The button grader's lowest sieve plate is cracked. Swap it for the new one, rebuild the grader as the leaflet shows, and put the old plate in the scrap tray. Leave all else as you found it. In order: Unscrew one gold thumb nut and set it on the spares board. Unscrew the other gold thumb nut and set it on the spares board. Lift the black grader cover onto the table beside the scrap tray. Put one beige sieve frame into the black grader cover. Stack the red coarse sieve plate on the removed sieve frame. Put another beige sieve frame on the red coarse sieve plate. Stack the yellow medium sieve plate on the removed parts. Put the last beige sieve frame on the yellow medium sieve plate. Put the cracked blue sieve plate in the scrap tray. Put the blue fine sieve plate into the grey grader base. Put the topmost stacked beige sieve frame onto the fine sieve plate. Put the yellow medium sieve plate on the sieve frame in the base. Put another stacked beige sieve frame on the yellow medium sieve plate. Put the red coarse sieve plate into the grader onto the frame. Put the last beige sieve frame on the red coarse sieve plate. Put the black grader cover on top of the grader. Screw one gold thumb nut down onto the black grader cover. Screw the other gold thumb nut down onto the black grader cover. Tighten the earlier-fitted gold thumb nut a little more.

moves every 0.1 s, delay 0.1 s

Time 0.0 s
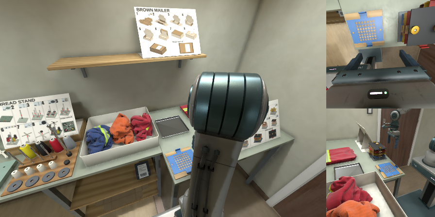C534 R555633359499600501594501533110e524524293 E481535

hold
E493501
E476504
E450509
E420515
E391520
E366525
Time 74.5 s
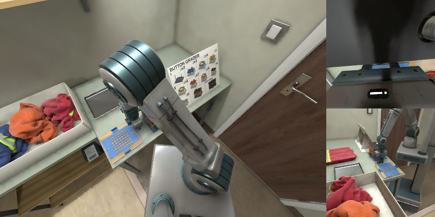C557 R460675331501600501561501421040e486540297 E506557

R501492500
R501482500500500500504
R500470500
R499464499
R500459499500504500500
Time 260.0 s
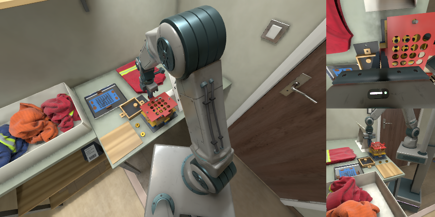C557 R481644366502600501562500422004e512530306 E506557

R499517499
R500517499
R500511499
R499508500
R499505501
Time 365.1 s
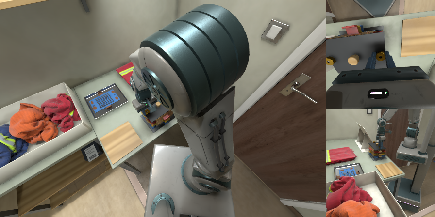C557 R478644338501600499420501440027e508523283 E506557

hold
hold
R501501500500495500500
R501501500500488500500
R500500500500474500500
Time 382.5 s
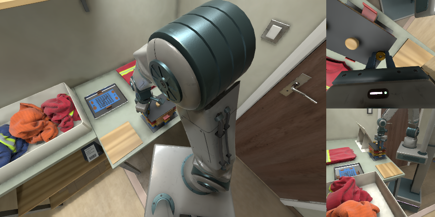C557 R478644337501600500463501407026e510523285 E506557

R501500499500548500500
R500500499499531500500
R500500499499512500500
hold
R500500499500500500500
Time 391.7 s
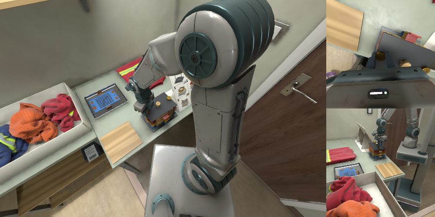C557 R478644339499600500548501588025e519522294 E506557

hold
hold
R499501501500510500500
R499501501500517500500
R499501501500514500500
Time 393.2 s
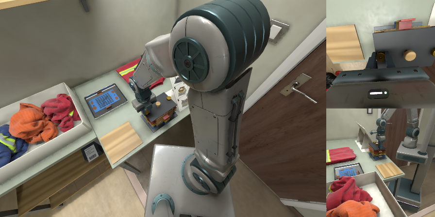C557 R479644338499600500581501559026e517522292 E506557

R500500501501541500500
R500500500501530500500
R500500500500513500500
hold
hold
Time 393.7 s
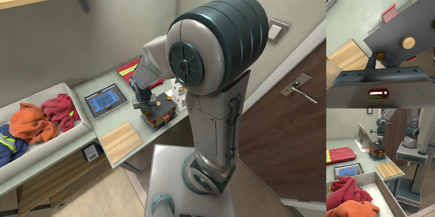C557 R479644338500600501598500518026e516522291 E506557

R500500500500510500490
R500500500500517500500
R500500500500514500500
hold
hold
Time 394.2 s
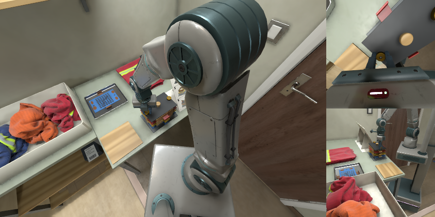C557 R479644338500600501600500503025e516522290 E506557

hold
hold
R500500500500502500515
R500500500500502500514
hold
hold
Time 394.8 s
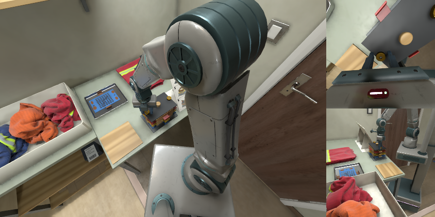C557 R479644338500600501600500501039e516522290 E506557

hold
hold
R500493500
R501485501
R507480505500498500500
R514481511500496500500
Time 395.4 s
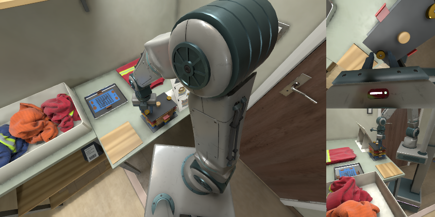C557 R479641338500600501600500501039e517522289 E506557

R523488518500492500500
R530496522500488500500
R532499524500485500500
R531499524500484500500
R531498524500484500500
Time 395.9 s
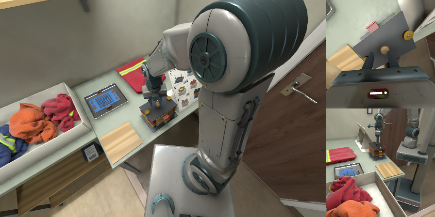C557 R492636349499600501598501520039e523520289 E506557

R531499524500485500500
R530501522500486500500
R527505519500489500500
R520508515501494500500
R514512511
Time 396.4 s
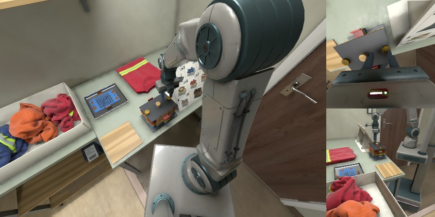C557 R507637360498600500590501543039e526521295 E506557

R508514505
R503514502
R500512500
R499510500
R500506500
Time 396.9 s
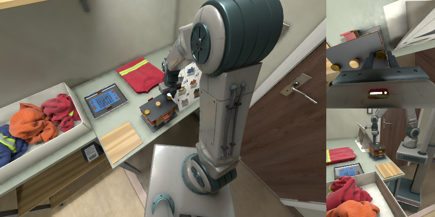C557 R510644362499600501590501543039e525524301 E506557

hold
hold
R500501500500500499461
hold
hold
R501502500500500500500
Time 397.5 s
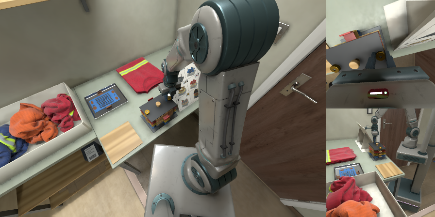C557 R510644362499600501590501543027e525524301 E506557

R501502500500504500500
R501502500500512500500
R501502500500520500500
R501501500500526500500
R501501500500522500500
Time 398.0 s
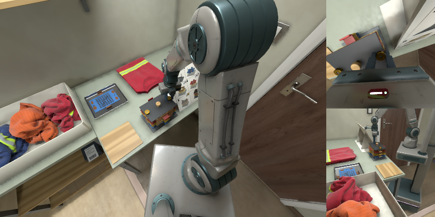C557 R510644362499600501595501530027e524524301 E506557

R501501500500512500500
hold
hold
R501501500500509500500
R501501500500518500500
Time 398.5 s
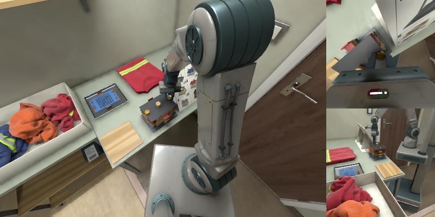C557 R510644362499600501599501511027e523524301 E506557

R500501500500524500500
R500501500500525500500
R500501499499517500500
R500501499499508500500
R500501499500502500500
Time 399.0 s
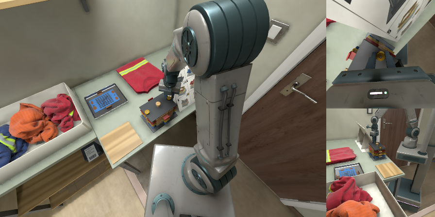C557 R509644362500600501597501477026e522524300 E506557

hold
hold
R500501500500508500500e495501499
R500501499500516500500
R500501499500523500500
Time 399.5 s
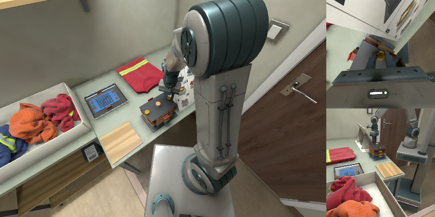C557 R509644362500600501596501472026e521524300 E506557

R500501499500525500500
R500501499499518500500
hold
R500501499500503500500
hold
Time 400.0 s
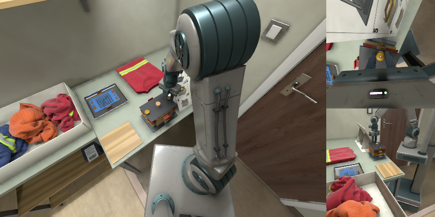C557 R509644361500600501583500445025e519525299 E506557

hold
R500501499500509500500
R500501500500516500500
R500501500500513500500
hold
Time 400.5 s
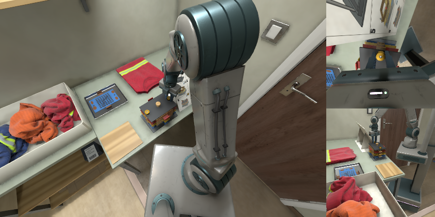C557 R509644361500600502577501436025e518525299 E506557

hold
R500501499500510500500
R500500499500517500500
R500500499500514500500
hold
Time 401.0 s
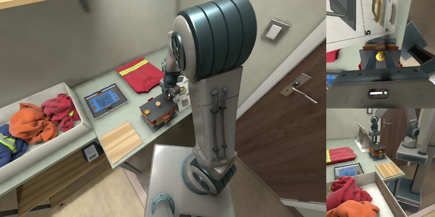C557 R509644361501600501567501425025e517525299 E506557

hold
R500500499500509500500
R500500499500518500500
R500500499500524500500
R500500499500526501500
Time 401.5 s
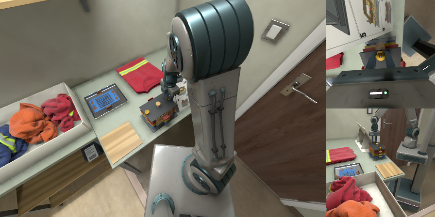C557 R509644361501600501554501416025e516525298 E506557

R500500499500518501500
hold
R500500500500503500500
hold
hold
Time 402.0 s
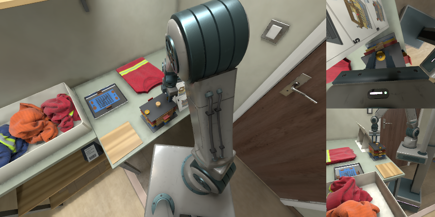C557 R509644361501600501533501406025e515525298 E506557

R500501499500510500500
R500501499500516500500
R500501499499514500500
hold
hold
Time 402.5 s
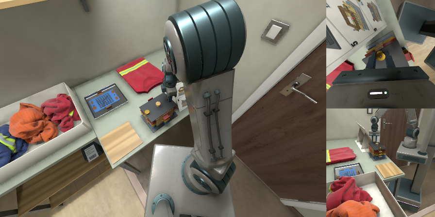C557 R509644361501600501520501402026e514525298 E506557

R500501499500502500515
hold
hold
hold
hold
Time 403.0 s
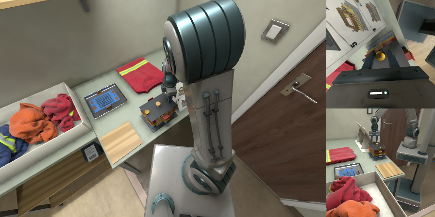C557 R509644361501600501518501402040e514525298 E506557

hold
R499492499
R499482499500500500504
R499474497500499500500
R497472493500498500515
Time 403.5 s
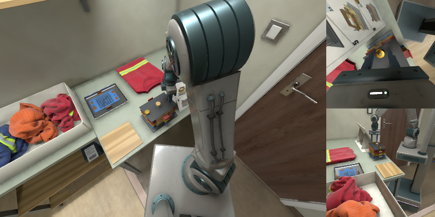C557 R508640361501600501518501402044e516524296 E506557

R493470485500495500500
R489469477500491500518
R486472471500487500500
R485477470500484500518
R486483471499483500500
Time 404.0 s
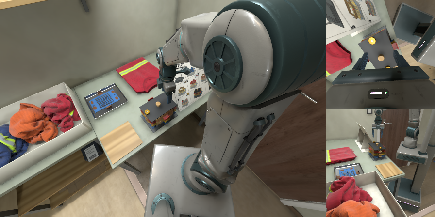C557 R503625350501600502532501405090e526518283 E506557

R488485472499483500511
R489488475499484500500
R491490479500487500506
R492493485500490500500
R494495490500493500500
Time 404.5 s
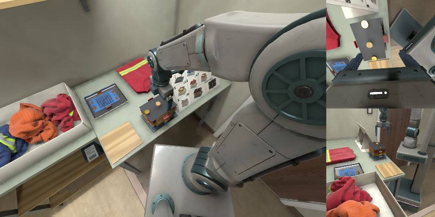C557 R498618338501600502557501418110e537516273 E506557

R497497495
hold
hold
hold
hold
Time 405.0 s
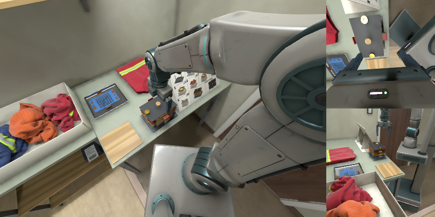C557 R497617336501600501560501420110e539516272 E506557

hold
hold
hold
hold
hold
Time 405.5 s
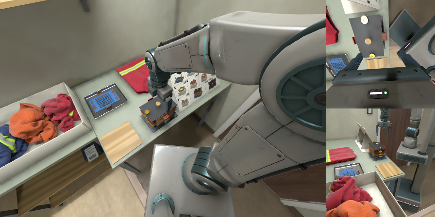C557 R497617336501600501560501420110e539516272 E506557

done
